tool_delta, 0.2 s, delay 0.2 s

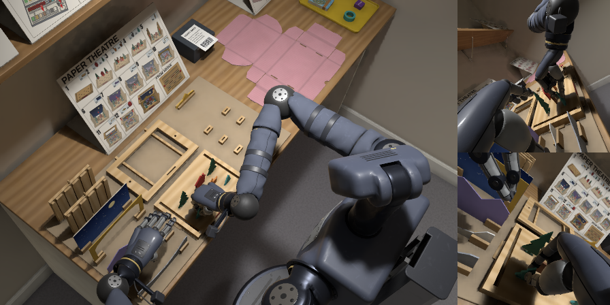R 2 1306 588, -12 99 5, -76 -13 64, 0, tips 15 40 124, 16 55 126, 7 44 65, -10 42 57, -22 42 52. L -96 1247 475, 24 85 48, -36 53 -77, 96, tips 15 12 123, 21 -105 125, 4 -106 125, -12 -107 121, -28 -104 102. Base. Camera 2194, 6 85 52, 100 -7 0

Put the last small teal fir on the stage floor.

R500500501500500500501t500495500i499505500m500500500r500500500l501499501 L500500500t501500501i500499499m500500499r500500500l500500500 B500500500
